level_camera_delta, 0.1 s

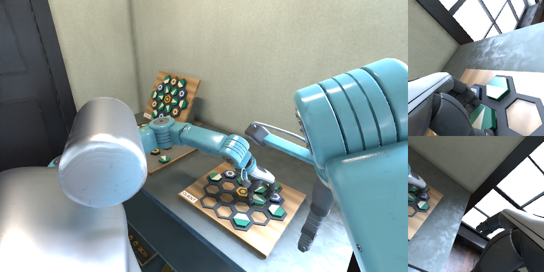R 190 254 222, 0 100 0, 83 0 56, 96, tips 15 -12 123, 21 106 124, 4 106 125. L 198 508 539, 0 100 0, -95 0 -31, 39, tips 15 -19 124, 21 -73 125, 4 -73 125. Base. Camera 550, 1 46 89, 100 -3 0

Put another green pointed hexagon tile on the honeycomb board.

L501501501500500500485t501486498i500509498m500505499 B500500500
